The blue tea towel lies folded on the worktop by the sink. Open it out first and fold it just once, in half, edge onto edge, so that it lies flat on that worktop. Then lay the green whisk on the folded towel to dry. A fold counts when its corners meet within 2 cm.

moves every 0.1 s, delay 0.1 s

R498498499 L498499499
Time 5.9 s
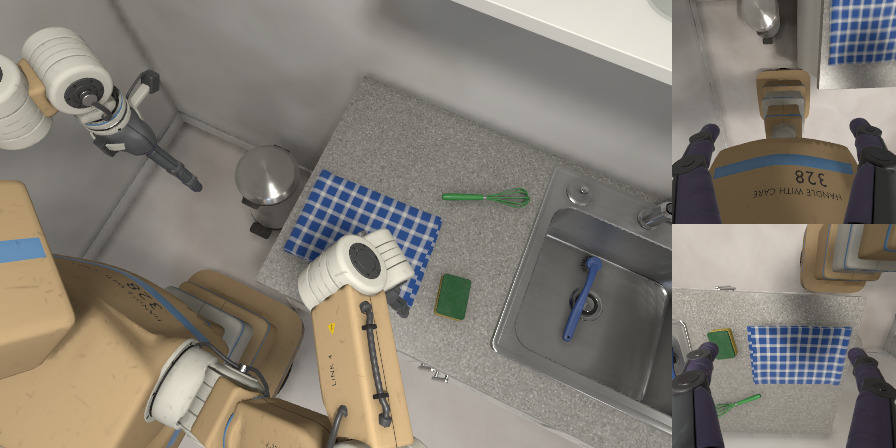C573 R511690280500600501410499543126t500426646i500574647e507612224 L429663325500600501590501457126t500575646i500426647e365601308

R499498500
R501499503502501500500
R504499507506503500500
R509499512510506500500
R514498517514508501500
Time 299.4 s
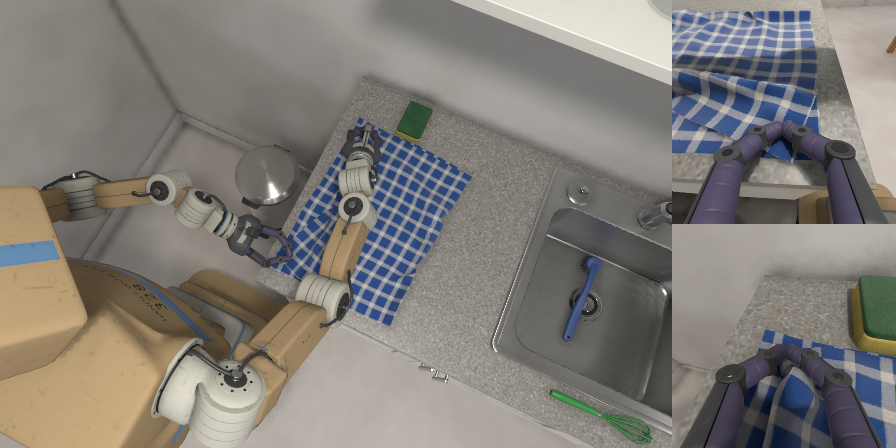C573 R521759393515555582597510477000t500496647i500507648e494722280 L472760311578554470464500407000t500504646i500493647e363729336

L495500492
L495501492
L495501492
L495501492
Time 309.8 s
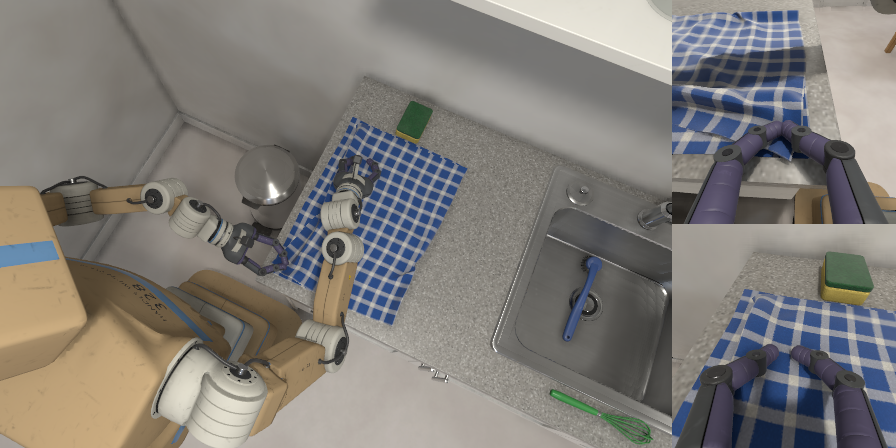C573 R518758372526556579595499469010t500487646i500514647e493735259 L470760306578555470464500407000t500504646i500493647e360731334

Rt500505500i500495500
Rt500505500i500495500
Rt500504500i500495500
Ri500495500
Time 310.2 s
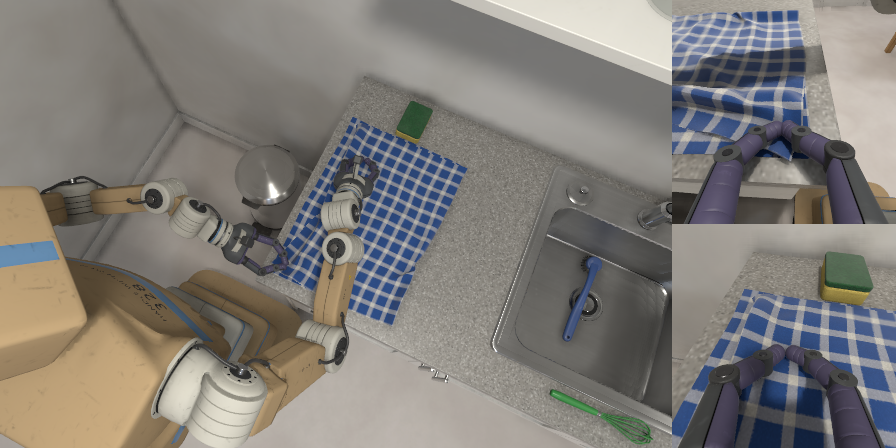C573 R519758372526556579595499469000t500493646i500509647e493735259 L470760306578555470464500407000t500504646i500493647e360731334

R498499500t500503499i500494498
R498500500t500508497i500489495
Rt500510495i500486493
R499500499i500486493
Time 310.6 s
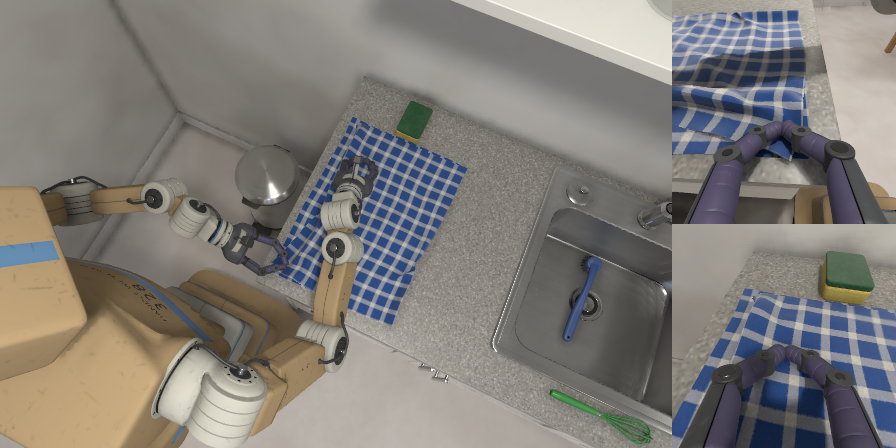C573 R518758372526556579595499469000t500495646i500507647e493735259 L470760306578555470464500407000t500504646i500493647e360731334

hold
R499500499t500509496
R500499499
R503500497
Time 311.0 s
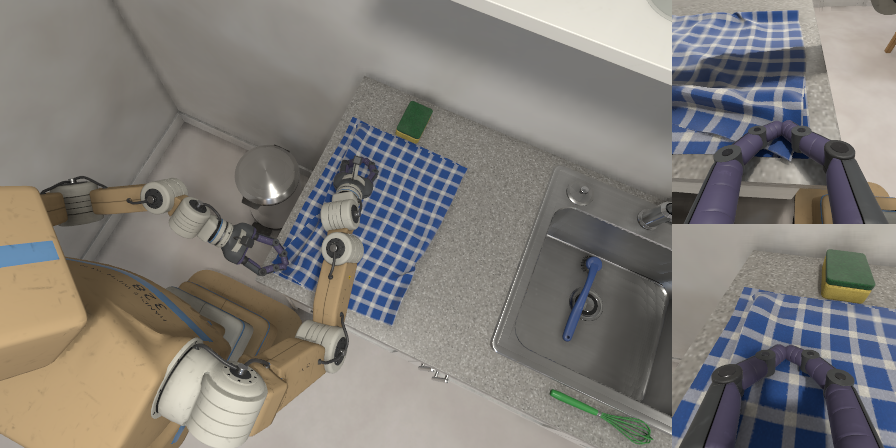C573 R518759372526556579595499469000t500495646i500507647e493735259 L470760306578555470464500407000t500504646i500493647e360731334

R505499496
R506500496
R506499497
R506499496
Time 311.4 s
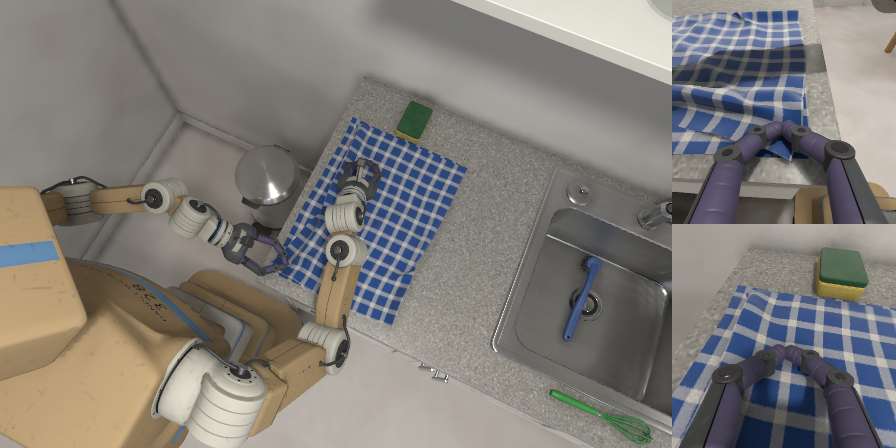C573 R521760370526556579595499469000t500495646i500507647e493734258 L470760306578555470464500407000t500504646i500493647e360731334

R505500496
R505499496
R506499496
R507499496
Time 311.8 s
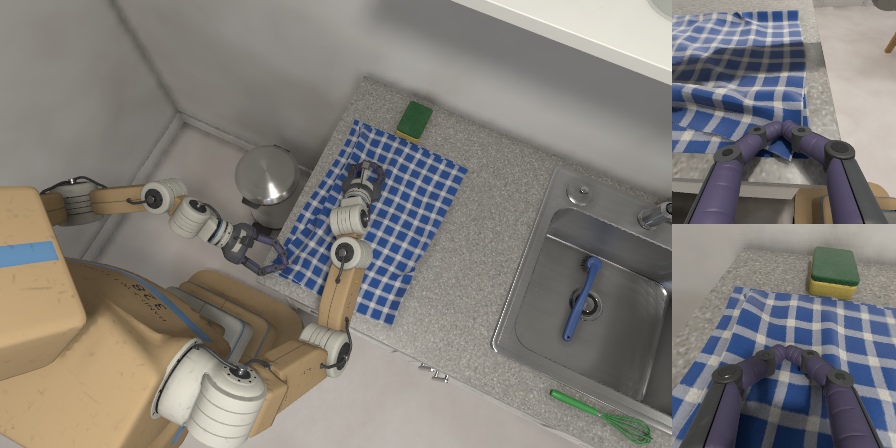C573 R524760369526556579595499469000t500495646i500507647e494734257 L470760306578555470464500407000t500504646i500493647e360731334

R506499496
R506499496
R505499497
hold
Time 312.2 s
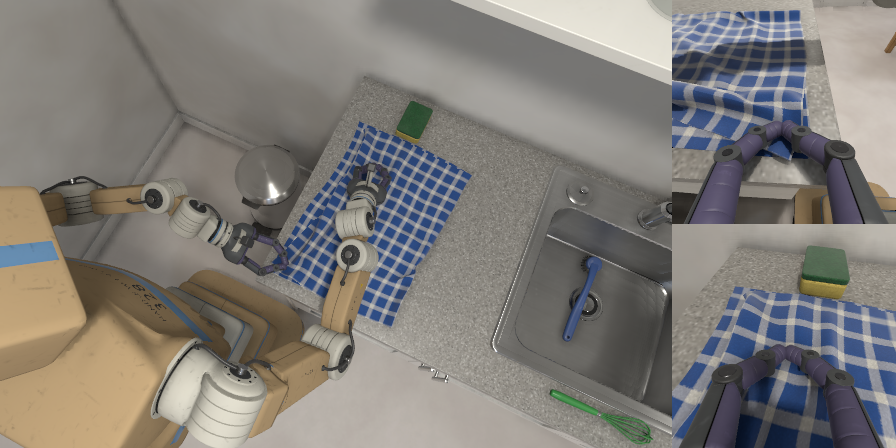C573 R527760368526556579595499469000t500495646i500507647e495734257 L470760306578555470464500407000t500504646i500493647e360731334

hold
hold
hold
hold
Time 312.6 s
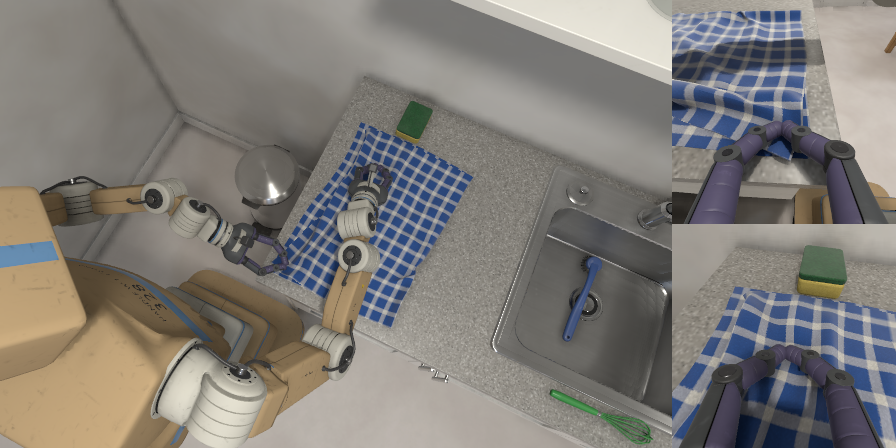C573 R527760368526556579595499469000t500495646i500507647e496734257 L470760306578555470464500407000t500504646i500493647e360731334

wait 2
R498499500
R496499501
R494499502
R492499503
R492499503
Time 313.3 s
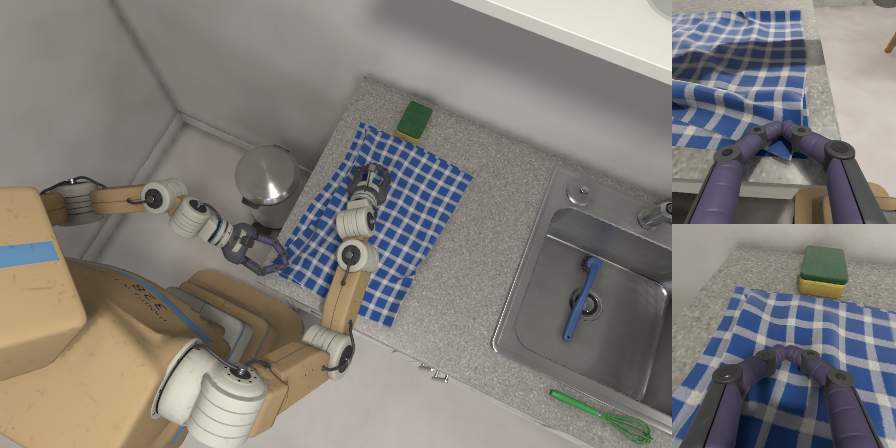C573 R526760368526556579595499469000t500496646i500507647e495734257 L470760306578555470464500407000t500504646i500493647e360731334

R492499503
R493499502
hold
hold
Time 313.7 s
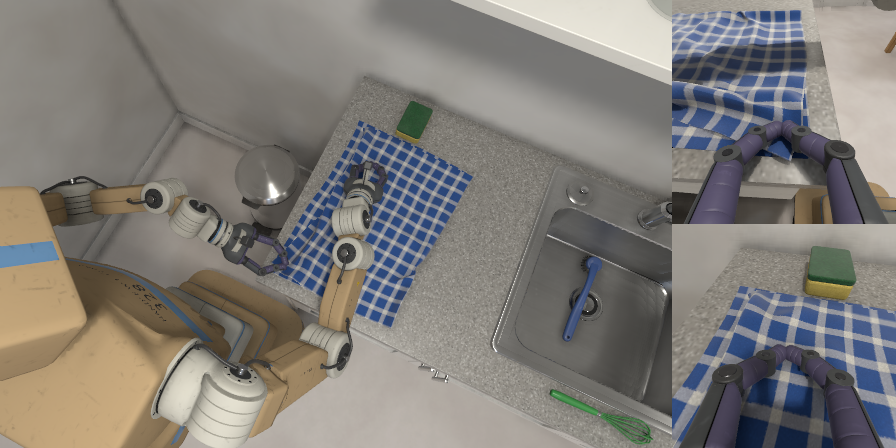C573 R524760369526556579595499469000t500496646i500507647e494734258 L470760306578555470464500407000t500504646i500493647e360731334

hold
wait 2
R498492500 L499497499
R498486501 L498494499
R498482503500500501500 L498491499
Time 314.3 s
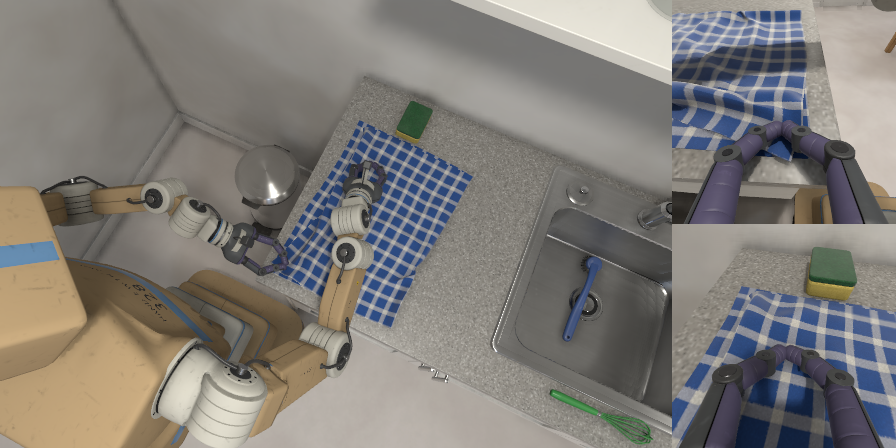C573 R524758369526556579595499469000t500496646i500507647e494734258 L470760306578555470464500407000t500504646i500493647e360731334

R497483505500499502500 L496489500
R495484509501499503500 L495489501
R492488513501499504500 L493491502
R490491517501499504500 L491493503
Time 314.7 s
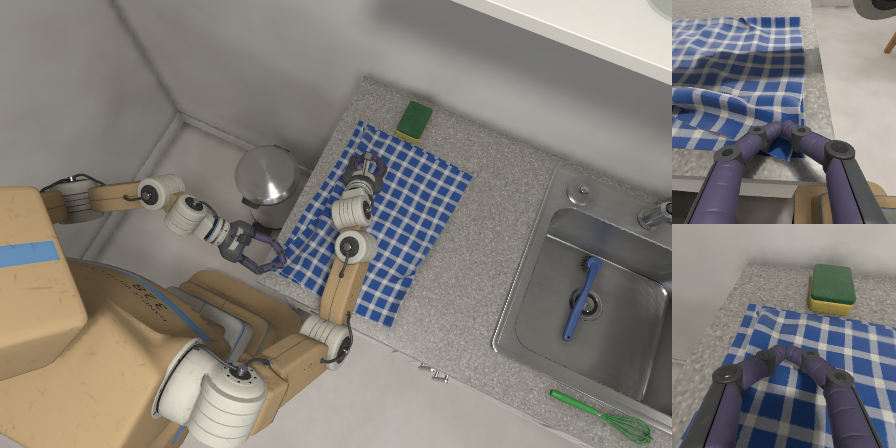C573 R522752373523556579595503470000t500496646i500507647e494733263 L468756307578555470464500407000t500504646i500493647e360730335

R489492521501498504500 L489494504
R487494526501498504500 L486494504
R485495530502498504500 L484495504
R487496527501499504500 L486497504
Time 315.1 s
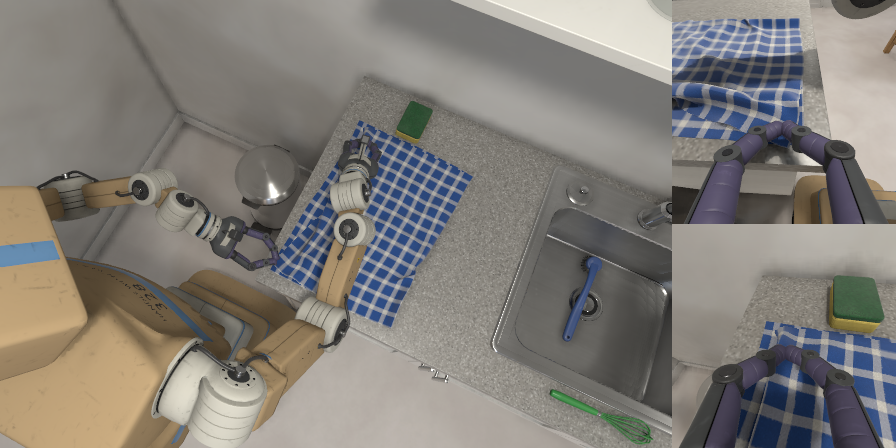C573 R518750382518557580596509472000t500496646i500507647e492730270 L464754308578555470464500407000t500504646i500493647e357731337

R491496521 L489498502
R495497511501500501500
L497499500
hold
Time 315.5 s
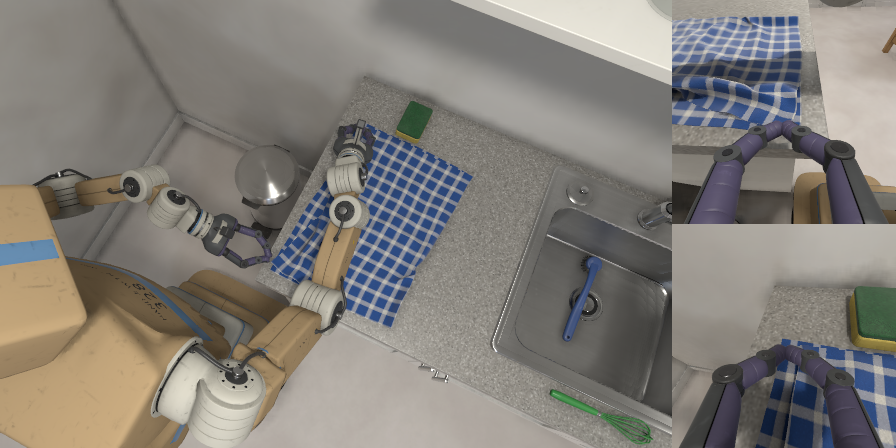C573 R515750390516556581596512473000t500496646i500507647e491726277 L460754310578555470464500407000t500504646i500493647e354731338

R499498499500500500500
hold
R500499502 L501499498
R502502505 L503500497
R503504508 L505502497
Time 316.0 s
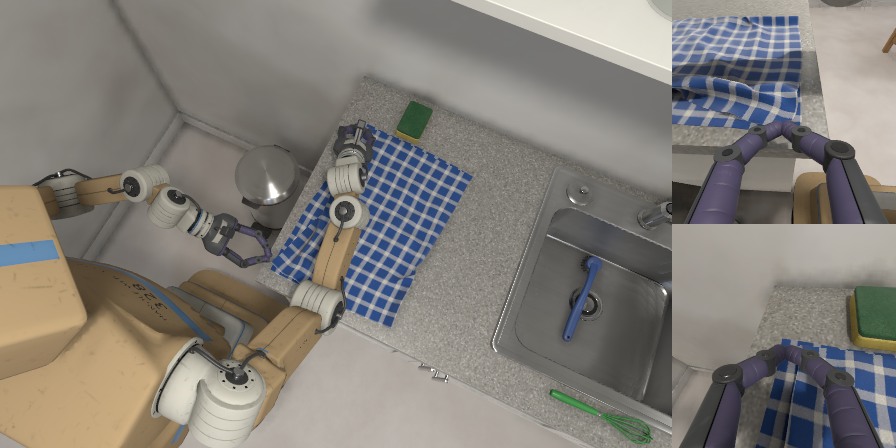C573 R516750390516556581596512473000t500496646i500507647e491725278 L461754309578555470464500407000t500504646i500493647e355731337

R504506508 L506503497
R504507507 L505504496500500501500
R502508504 L504504497
R501508503 L502504498
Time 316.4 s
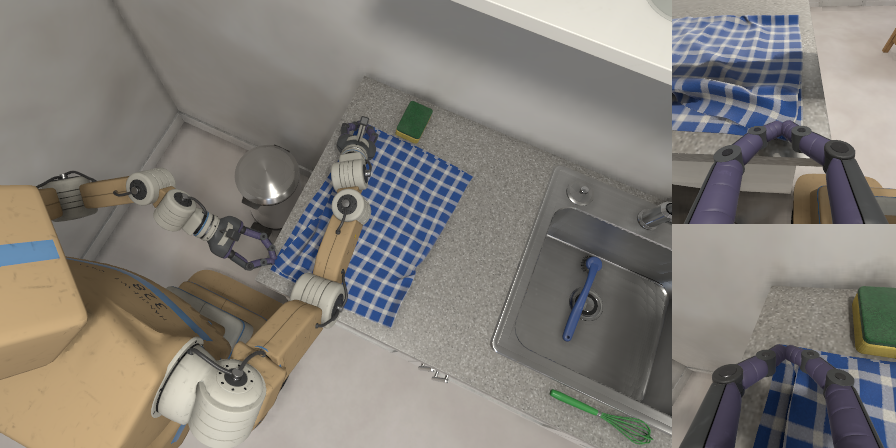C573 R518754394516556581596512473000t500496646i500507647e491723281 L464756308577555470464499407000t500504646i500493647e357731336

R500510502 L501505499
R499508501 L499504499
R499506500 L499503499
hold
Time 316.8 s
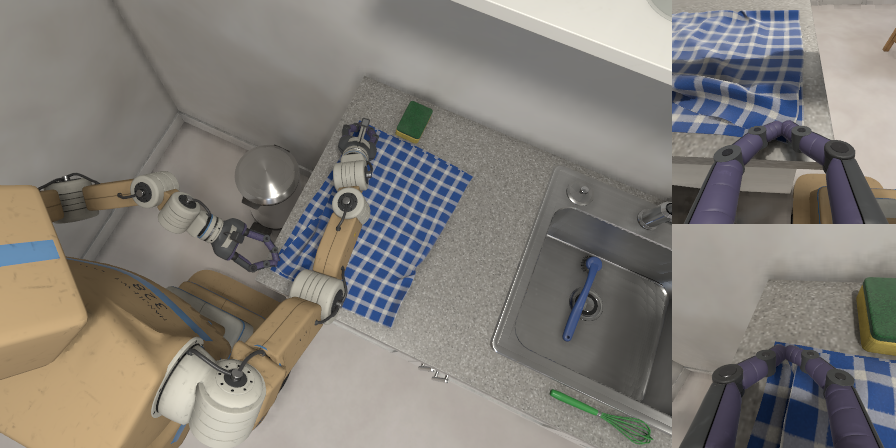C573 R518757395516556581596512473000t500496646i500507647e490722282 L464758308577555470464499407000t500504646i500493647e357732335

hold
R498498499
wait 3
L499499500
R499499499 L499500500
R499500499
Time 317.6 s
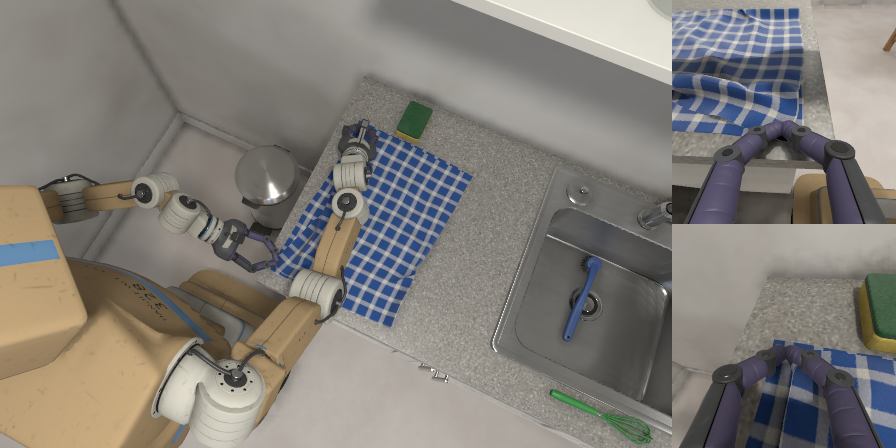C573 R518759395516556581596512473000t500496646i500507647e490722282 L465758308577556470464499407000t500504646i500493647e357732335

R498500499 L498501499
R498500499 L498501499
R498500499 L499501499
R499500499 L499501500
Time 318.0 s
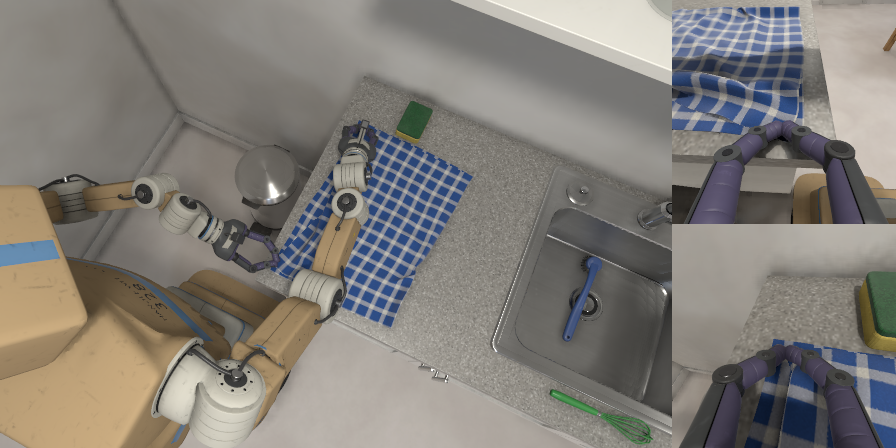C573 R518759395516556581596512473000t500496646i500507647e490722282 L464759308577556470464499407000t500504646i500493647e356732335

hold
R499500499 L499501500
hold
L499500499
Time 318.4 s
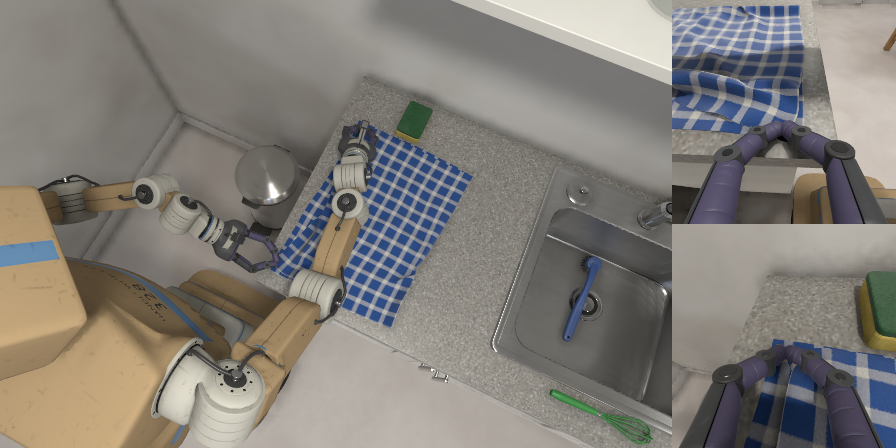C573 R518759395516556581596512473000t500495646i500506646e490722283 L465760308578555470464499407000t500504646i500493647e356732335

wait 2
L498500499
R499500501 L498501497
R499500502 L498500496
R499500502 L498500495
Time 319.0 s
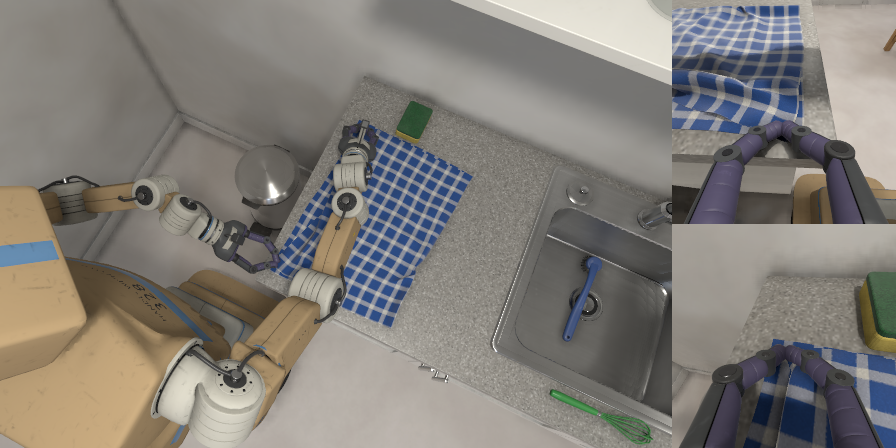C573 R518759396516556581596512473000t500495646i500506646e490722283 L464760307578555470464500407000t500504646i500493647e356733334

R500500502 L498500495
R500500503 L497500495
R500500503i500487494 L497500494
R500500502 L497500494
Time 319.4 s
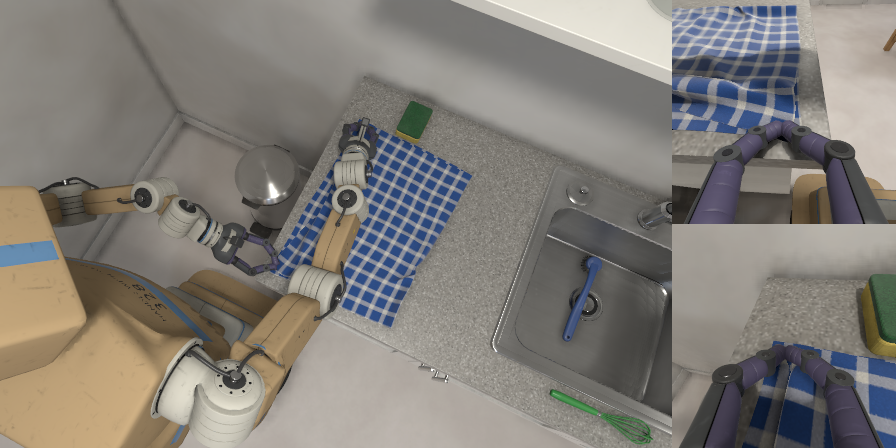C573 R518759397516556581596512473000t500495646i500506646e490720285 L464760306578555470464500407000t500504646i500493647e356733334

R500500502 L498500495
R500499502 L498501495
R500499502 L498500495
hold
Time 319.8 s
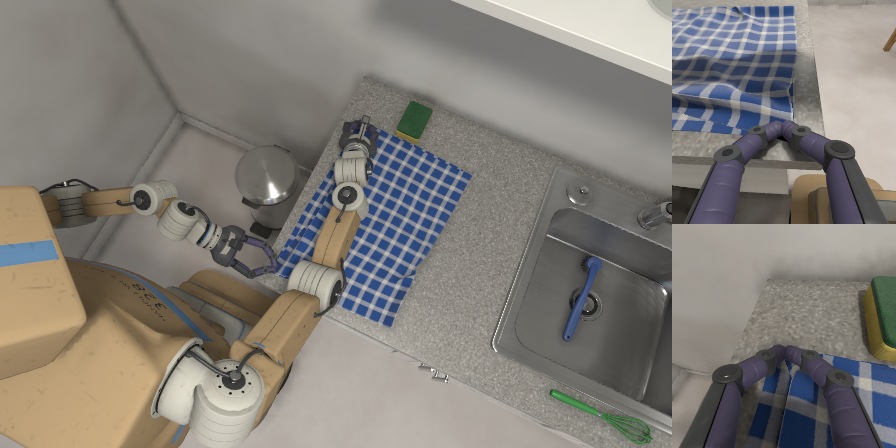C573 R519760399516556581596512473000t500495646i500506646e490718287 L464760305578555470464500407000t500504646i500493647e355734333

R499499499
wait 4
R499500499
hold
R499495498 L498497498
R499490498 L498492499
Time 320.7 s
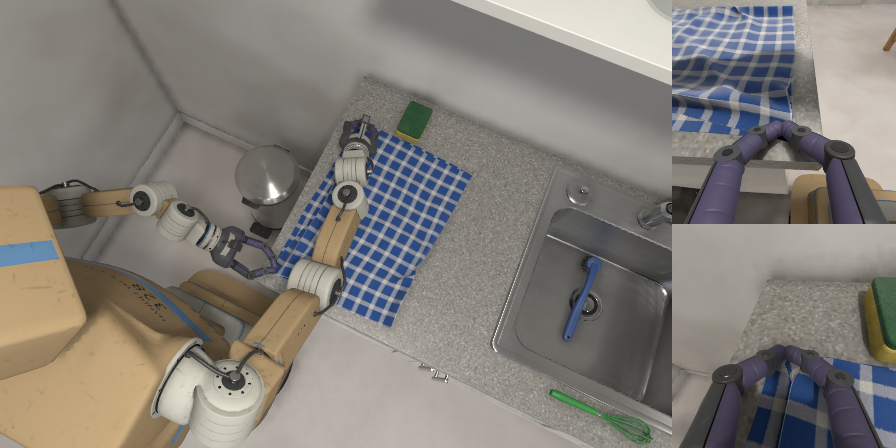C573 R519759398516556581596512473000t500495646i500506646e490718287 L463760304578555470464500407000t500504646i500493647e355734333

R499483498500500499500t500506497i500490495 L497487500t500494497i500511495
R498479496500501498500t500501499i500496498 L496483501500499499500t500499499i500505498
R499478494500502497500t500485500i500512500 L494483503500498499500t500511500i500493499
R501480492500503497500t500492500i500505500 L493484505500498499500t500505500i500498500
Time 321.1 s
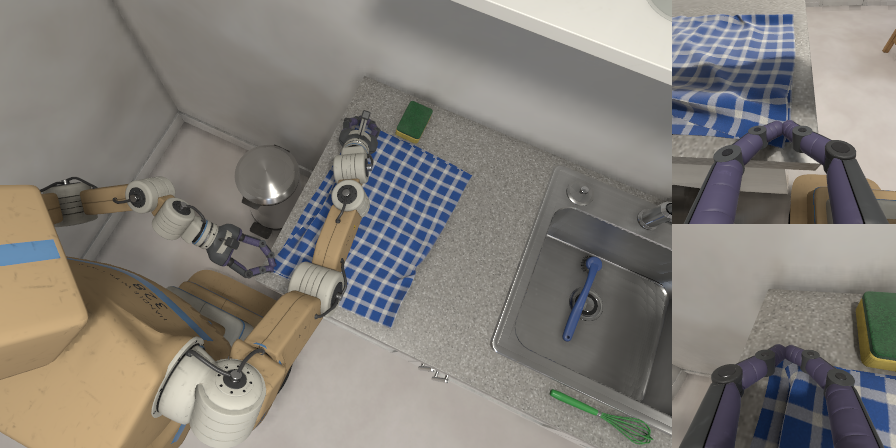C573 R519753398517556581595510472000t500494646i500507647e490719285 L462755305578555471465500406000t500506646i500493647e356733334

R504481489500503497500t500486500i500513500 L492485507500498499500t500514500i500487500
R506483485500502496500t500494500i500506500 L490486509500497499500t500504500i500496500
R509485482500502496500t500487500i500515500 L487487510500497499500t500514500i500485500
R511486480500503496500t500493500i500507500 L484488511499497499500t500503500i500496500
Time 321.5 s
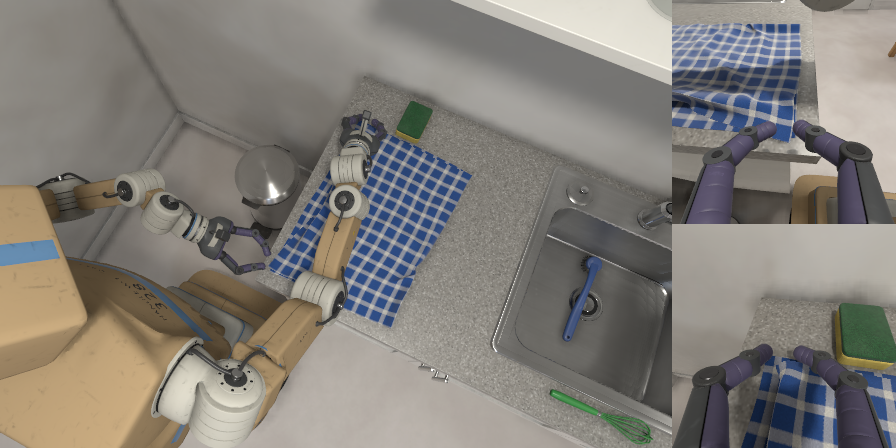C573 R521747393523555580595506469022t500480646i500518646e491723281 L459749308580554474469500405016t500517646i500485646e354732336

R514487477500503497500t500488500i500514500 L483490512499497499500t500513500i500486500
R516489474499502497500t500495500i500504500e511506483 L482492513500498499500t500503500i500496500
R514492475500502497500t500488500i500514500 L485494513500498499500t500511500i500488500
R511495480t500483500i500518500 L488496511
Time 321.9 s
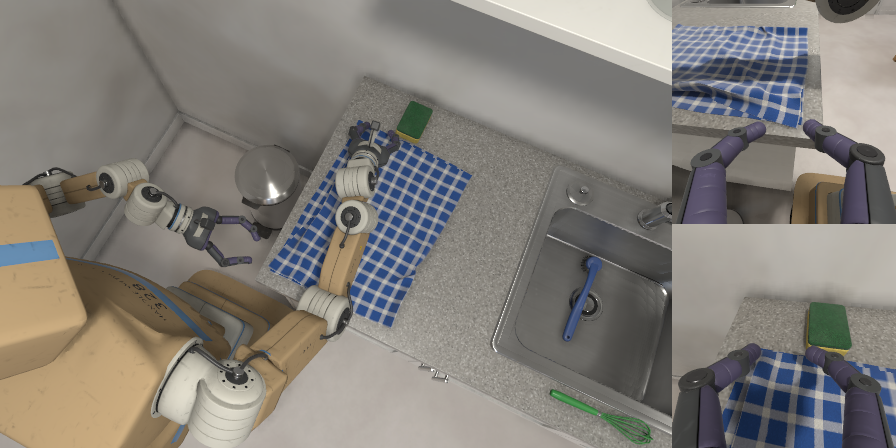C573 R528742383529554579594501465045t500468646i500530647e494726275 L452746314582553476472500404037t500527646i500474647e348732339

R506497488500501499500 L493498506500499499500t500507500
hold
hold
L499498499
